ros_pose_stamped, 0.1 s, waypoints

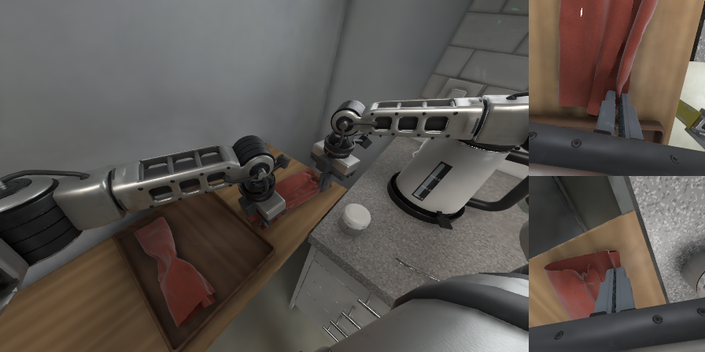R 403 -332 26, -1 5 -100, -98 -22 -1, 2. L 365 -133 24, 3 -12 -99, -97 -26 0, 6. Base. Head -22 45. Camera 115 -31 444, 66 -27 -71, -38 -93 0
right_pose: {position: {x: 0.4033, y: -0.3316, z: 0.0264}, orientation: {x: -0.780, y: 0.625, z: 0.019, w: 0.018}}
right_gripper: {position: 0.0017}
left_pose: {position: {x: 0.3651, y: -0.1334, z: 0.0244}, orientation: {x: 0.792, y: -0.607, z: 0.050, w: 0.039}}
left_gripper: {position: 0.0065}
base: {forward: 0.0000, left: 0.0000, turn_left: 0.000}
head: {pan: -0.384, tilt: 0.785}

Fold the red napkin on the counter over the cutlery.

right_pose: {position: {x: 0.4045, y: -0.3317, z: 0.0393}, orientation: {x: -0.779, y: 0.626, z: 0.019, w: 0.015}}
right_gripper: {position: 0.0000}
left_pose: {position: {x: 0.3644, y: -0.1336, z: 0.0380}, orientation: {x: 0.795, y: -0.603, z: 0.050, w: 0.039}}
left_gripper: {position: 0.0059}
base: {forward: 0.0005, left: 0.0000, turn_left: 0.000}
head: {pan: -0.383, tilt: 0.785}
